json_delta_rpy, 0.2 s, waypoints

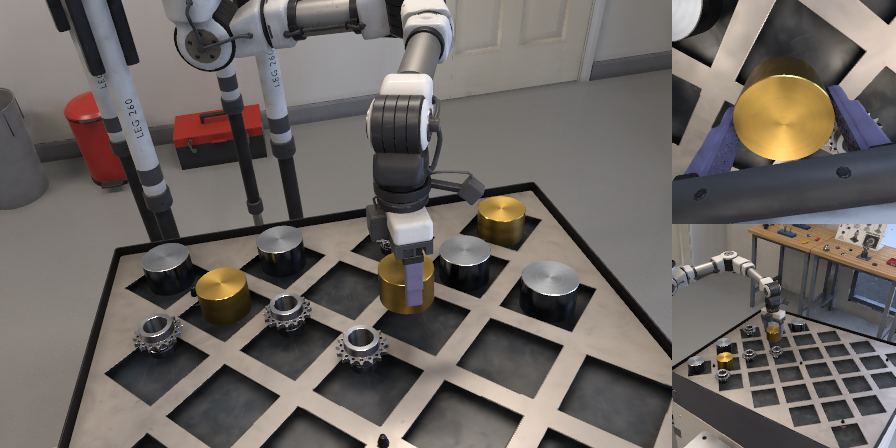R 783 6 89, 11 -5 -99, 90 -41 12, 75. Base. Camera 1230 -342 676, -66 37 -65, 55 83 -8

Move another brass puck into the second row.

{"arm": {"position": {"x": -33.2, "y": -14.2, "z": 0.0}, "rotation": {"roll": -0.2, "pitch": 0.1, "yaw": -0.2}, "grip": 0.59}}
